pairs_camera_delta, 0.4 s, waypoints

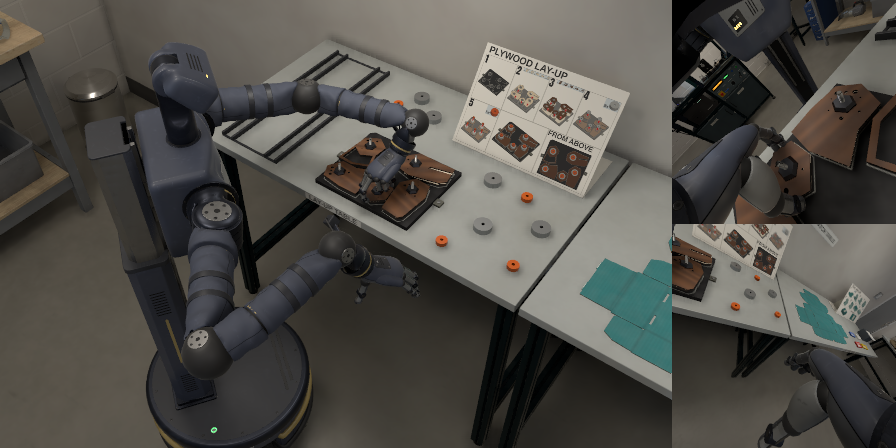R 105 148 1514, 4 69 72, 95 -25 18, 96, tips 15 -12 123, 21 106 124, 4 106 125, -13 107 122, -28 104 102. L 117 -93 1913, 3 69 72, 83 -42 37, 73, tips 16 -3 124, 24 -91 126, 7 -92 125, -10 -42 56, -22 -42 51. Base. Camera 1351, -4 -69 -72

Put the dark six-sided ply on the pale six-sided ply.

R: position x=+0 y=+0 z=+0 thumb thumb_x=+0 thumb_y=+0 thumb_z=+0 | L: position x=-1 y=-10 z=-10 rotation rx=+0.0 ry=-0.4 rz=-0.3 grip=+7 thumb thumb_x=+0 thumb_y=+4 thumb_z=+0 index index_x=+0 index_y=-4 index_z=+0 middle middle_x=+0 middle_y=-4 middle_z=+0 ring ring_x=+0 ring_y=+1 ring_z=+0 little little_x=+1 little_y=+1 little_z=+1 | base forward=+0 left=+0 turn_left=+0.0
